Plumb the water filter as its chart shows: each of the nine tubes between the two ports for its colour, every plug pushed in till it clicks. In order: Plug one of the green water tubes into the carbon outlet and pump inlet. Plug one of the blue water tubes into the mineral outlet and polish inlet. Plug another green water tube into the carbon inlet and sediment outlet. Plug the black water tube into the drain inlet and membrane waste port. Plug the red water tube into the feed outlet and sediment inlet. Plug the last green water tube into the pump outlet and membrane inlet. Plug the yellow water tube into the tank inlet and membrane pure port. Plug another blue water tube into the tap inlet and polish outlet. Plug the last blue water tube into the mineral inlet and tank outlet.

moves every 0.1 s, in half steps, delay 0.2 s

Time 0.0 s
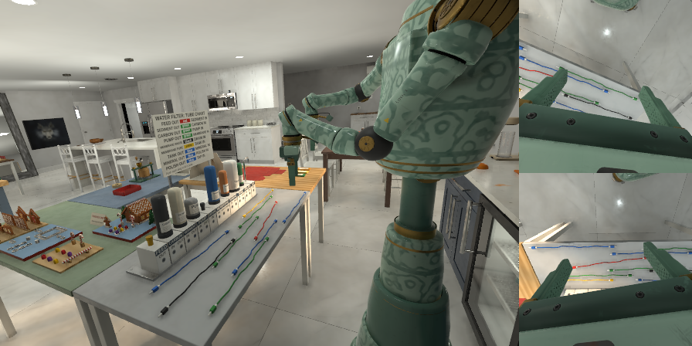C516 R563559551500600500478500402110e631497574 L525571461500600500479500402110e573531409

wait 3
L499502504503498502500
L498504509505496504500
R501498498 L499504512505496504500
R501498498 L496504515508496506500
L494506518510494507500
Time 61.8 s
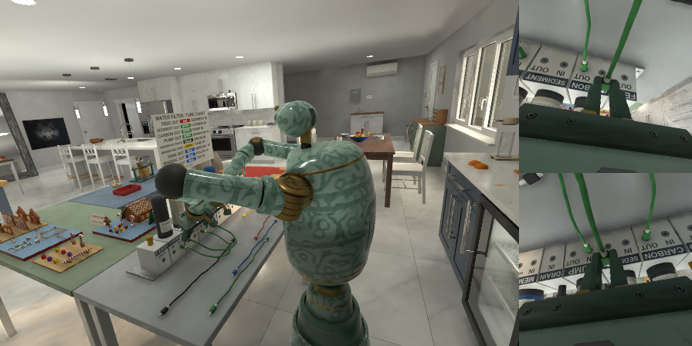C516 R427629506454586521458499409013e493550546 L411630475454587521459500409013e440544401

R466566515 L471564516
R464566515 L468566516
R469556514 L469556514
R477538510 L479538512
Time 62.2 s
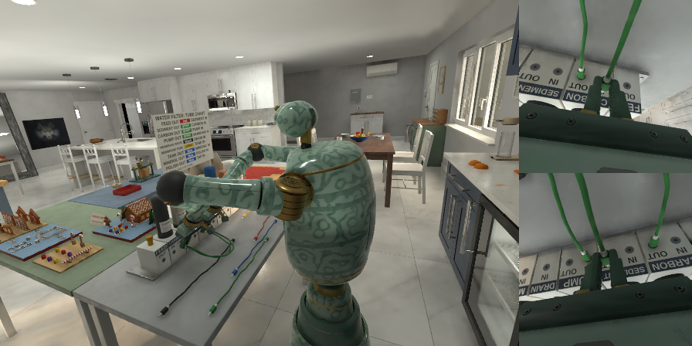C516 R422640509455587521458500409013e491559544 L406640477455587520459500409013e438552406

R485520506 L487520508
R492508504 L492508504
hold
hold
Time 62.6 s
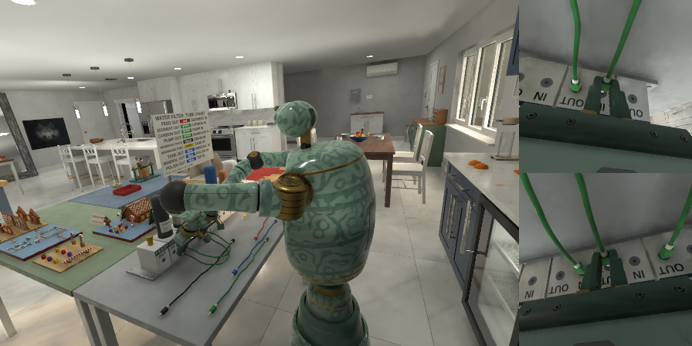C516 R416649511454587521458500409013e490567542 L400650480454587520459500409013e437559411

R503498500501500498500
hold
hold
hold
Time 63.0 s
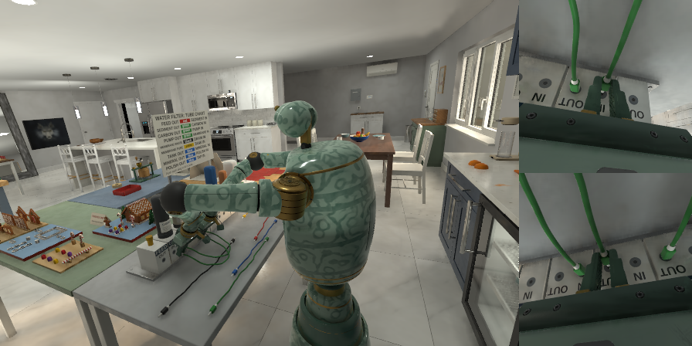C516 R416649512455587521458500409013e490567541 L400650480454587521459500409013e437559411

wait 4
R499498502 L499498502
R495498504 L495496504501500498500
R492500504499500502500 L492496504
R491500506 L489498504
R491498506 L489498504
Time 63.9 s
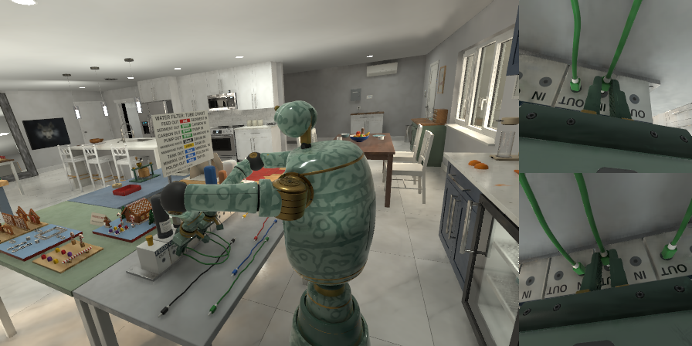C516 R415649512455587521458500409013e490567541 L399650480455587521459501409013e437559411

R492498504 L491498506
R491498506 L489498504e499510502
R490498507 L488498506e499514494
R487498508 L486498505e498516499
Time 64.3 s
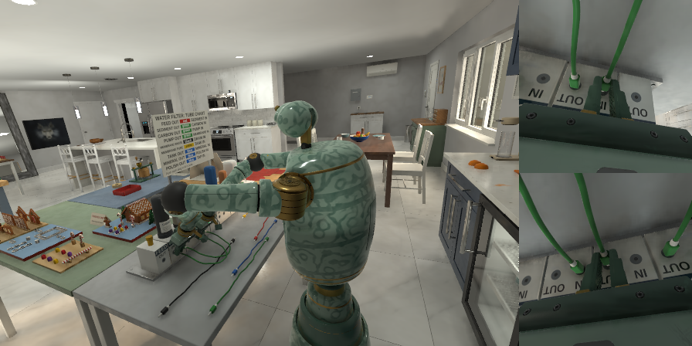C516 R414649513455587521458500409013e490568541 L397650481455587521459501409013e437560412

R487498508 L486498505
R484498508 L482498507
R482498511 L480498510
R479498512 L478498509
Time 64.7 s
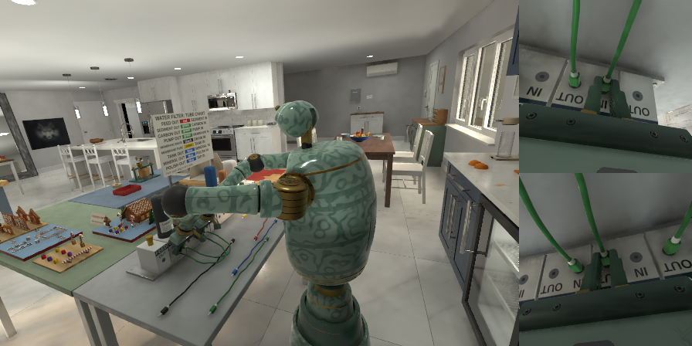C516 R412649513455587520458499409013e489569540 L396650482456587521459501409013e437562412

R482498511 L480498510
R476498512 L474498511
R496502502500500500500 L496502502500500500500
R496500502500500503500 L496500502500500503500
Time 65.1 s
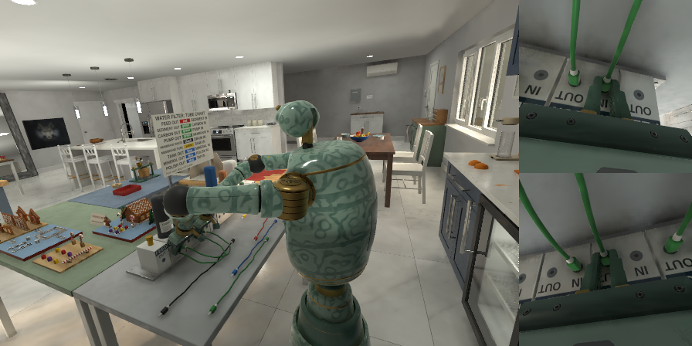C516 R411649514456587520458500409013e489570539 L395650482457588520459501409013e437563413

hold
hold
hold
R495500504
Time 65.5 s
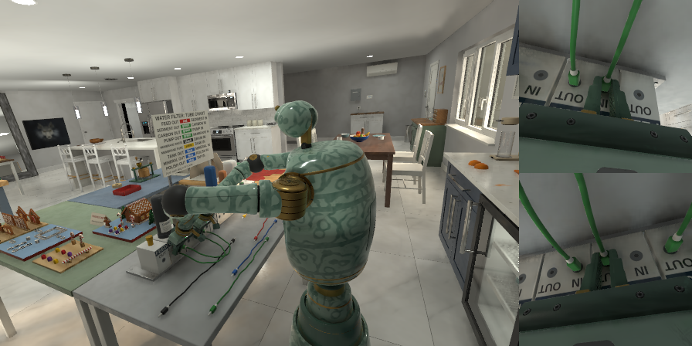C516 R411649514455587520458500409013e489570540 L395650482456588520459500409013e437562412

R495500504502500501514 L495498504502502504515
R496498505500500503511 L495498504502502504511
R499498502500500503500 L497498500
L504498498
R504496498 L504498498500498500500
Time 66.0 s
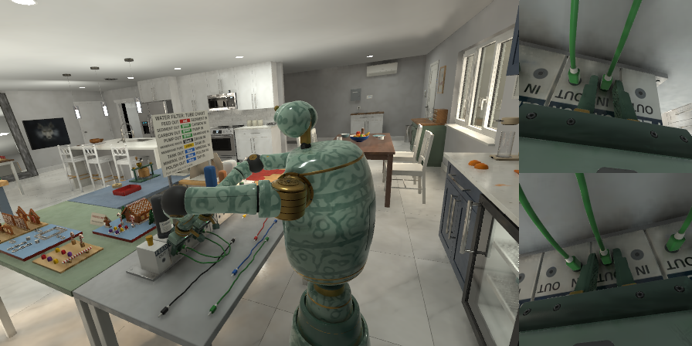C516 R411649515455587520458499409024e489570540 L394650483455587521458500409024e437562412

R507488498500502500500 L504490495500496500500
R513478500500508500500 L506476489500492500500
R522464501500516500500 L509462474500486500500
R532454504500522500500 L510454460500480500500
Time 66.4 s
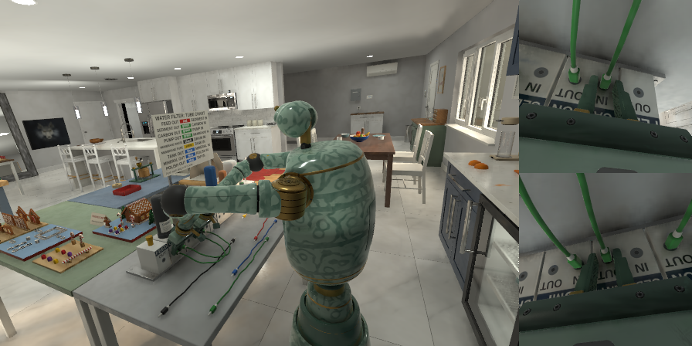C516 R412648514454586521457499410024e489568540 L395648482455587520460500408024e437562412

R538452509500526500500 L508452446500472500500
R540458513500532500500 L507456438500468500500
R538470513500534500500 L504468438500466500500
R536480512501536498500 L503482440500464500500
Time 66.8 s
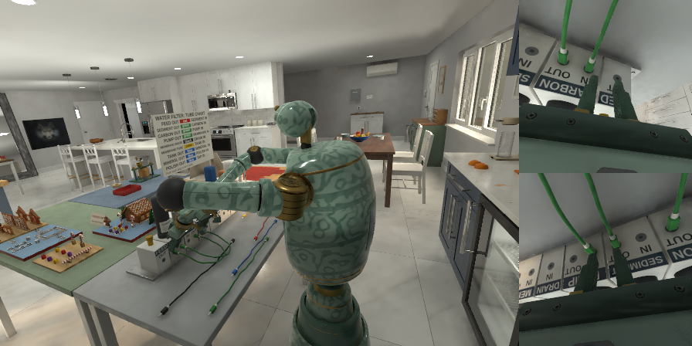C516 R418638516458586529442499418024e490560542 L397638472452587512477501403024e438555405

R534488511501536498500 L502490444500464500500
R533492510500536500500 L501494446500464500500
R531496508500534500500 L503498445500464500500
R531500506500534500500 L506502449500464500500
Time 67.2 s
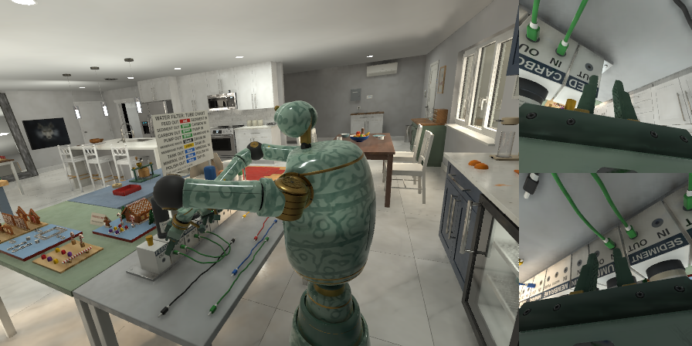C516 R426634518467586539423499437024e491554542 L397635459450587500503502400024e439551399

R532502504500534500500 L506502452498466499500
R530502503500536500500 L505504454498466499500
R530504500500536500500 L506504455500464500500
R528506499500534500500 L509506454499464502500
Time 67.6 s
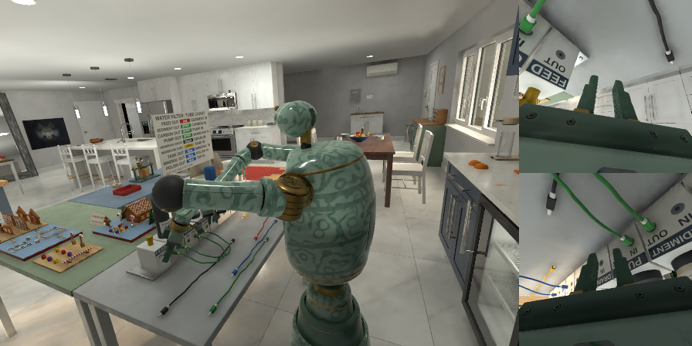C516 R432635519478586546409499459024e490554540 L398635448452587487529502404024e440550395

R528508496500534500500 L510508457499466502500
R528508493500536500500 L511510458500466500500
R526508492500536500500 L512510461500464500500
R524510491500534500500 L512510464500464500500
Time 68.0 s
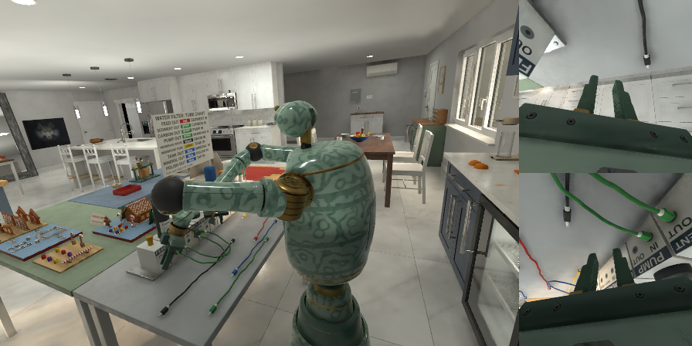C516 R438636519491586550401498484024e490555538 L400637438457587475553502415024e440551393

R523510490500534500500 L512510467500466500500
R524510488500534500500 L515510466500466500500
R524510485500534500500 L517510468500464500500
R522510484500534500500 L516510469500466500500
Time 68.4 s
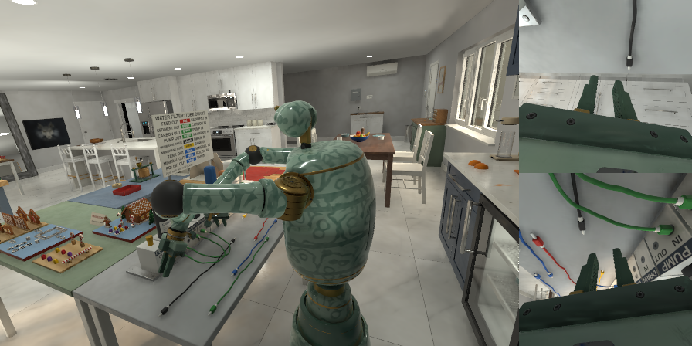C516 R442638517502586551400498508024e489558534 L403639431464587466571502430024e440553392

R521510486500530500500 L514508475500470500500
R517508488500526500500 L514508478500474500500
R512506491500518500500 L511506486500482500500
R509504494500510500500 L507504490500488500500
